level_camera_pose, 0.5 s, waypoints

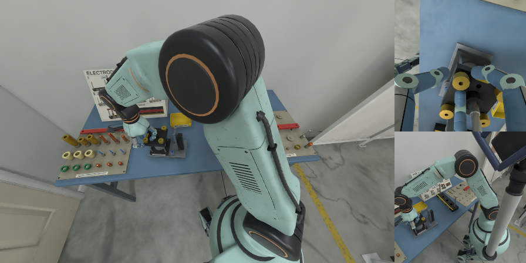R -238 511 318, 0 100 0, 21 0 98, 36, tips 0 -26 146, 23 13 147, -22 13 146. Base. Head -24 54. Camera 1520, 0 81 58, 100 0 0
R441628330500600500521500598036t500500500i500500500m500500500 B500500500 E500500

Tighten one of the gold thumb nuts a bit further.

R441628330500600500521500598021t500509500i493496499m505497500
